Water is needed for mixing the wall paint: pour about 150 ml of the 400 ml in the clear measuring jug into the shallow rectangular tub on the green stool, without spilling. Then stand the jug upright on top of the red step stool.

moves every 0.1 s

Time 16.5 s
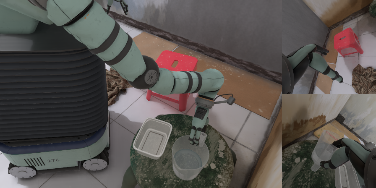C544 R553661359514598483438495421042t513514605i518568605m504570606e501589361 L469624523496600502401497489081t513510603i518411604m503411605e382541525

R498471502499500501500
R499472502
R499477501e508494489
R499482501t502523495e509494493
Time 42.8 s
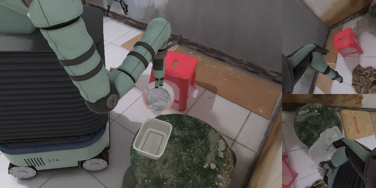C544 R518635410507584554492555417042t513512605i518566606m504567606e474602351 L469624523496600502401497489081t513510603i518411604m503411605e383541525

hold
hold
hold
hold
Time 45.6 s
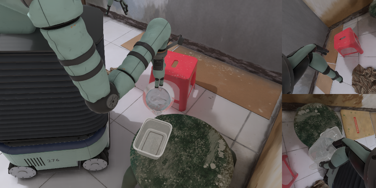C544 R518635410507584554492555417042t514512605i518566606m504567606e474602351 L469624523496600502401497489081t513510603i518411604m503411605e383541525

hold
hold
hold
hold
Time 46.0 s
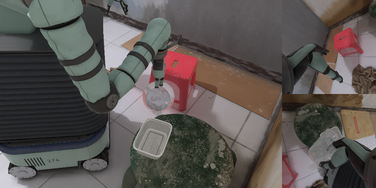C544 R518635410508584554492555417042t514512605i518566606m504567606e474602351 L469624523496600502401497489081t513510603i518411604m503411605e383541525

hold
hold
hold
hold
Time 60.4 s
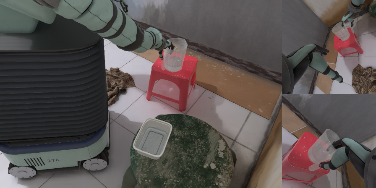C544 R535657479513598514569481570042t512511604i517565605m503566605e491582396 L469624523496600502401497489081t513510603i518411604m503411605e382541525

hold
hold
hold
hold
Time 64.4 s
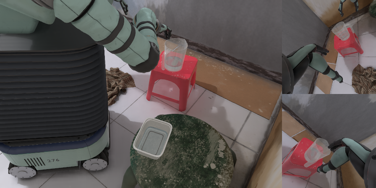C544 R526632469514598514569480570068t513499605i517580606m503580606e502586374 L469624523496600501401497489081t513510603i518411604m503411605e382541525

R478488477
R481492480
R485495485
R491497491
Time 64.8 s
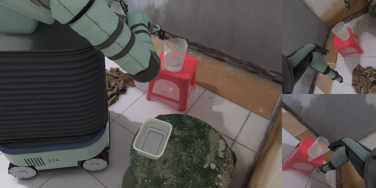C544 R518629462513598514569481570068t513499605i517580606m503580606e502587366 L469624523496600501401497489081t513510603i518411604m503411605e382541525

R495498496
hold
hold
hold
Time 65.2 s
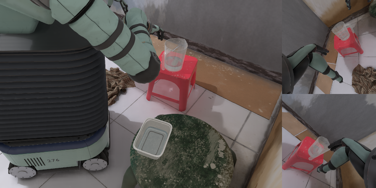C544 R517629461513598514569481570068t513499605i517580606m503580606e502588365 L469624523496600502401497489081t513510603i518411604m503411605e383541525

hold
hold
hold
hold
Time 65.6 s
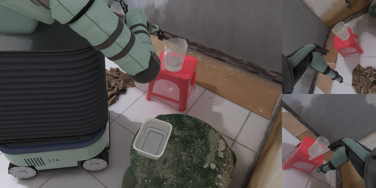C544 R517629461513598514569481570068t513499605i517580606m503580606e502588365 L469624523496600502401497489081t513510603i518411604m503411605e382541525

hold
hold
hold
hold
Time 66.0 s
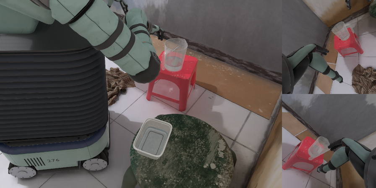C544 R517629461513598514569481570068t513499605i517580606m503580606e502588365 L469624523496600502401497489081t513510603i518411604m503411605e382541525

hold
hold
hold
hold
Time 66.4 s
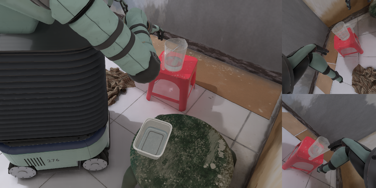C544 R517629461513598514569481570068t513499605i517580606m503580606e502588365 L469624523496600502401497489081t513510603i518411604m503411605e382541525

done
